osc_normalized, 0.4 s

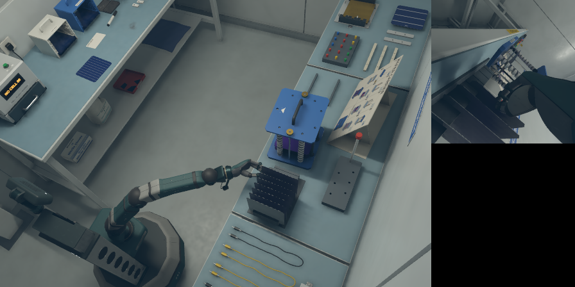R 482 -686 99, -5 -100 0, 100 -5 0, 0, tips 15 42 124, 23 52 125, 7 52 125. Base. Camera -157 -1008 1564, 41 34 -85, 42 -90 -16

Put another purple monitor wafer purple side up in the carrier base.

[-0.009, 0.197, 0.211, -0.017, -0.012, 0.029, 1.00, 0.000, 0.000, 0.000, 0.000, 0.000, 0.000, 0.000, 0.000, 0.000, 0.000, 0.000, 0.000]
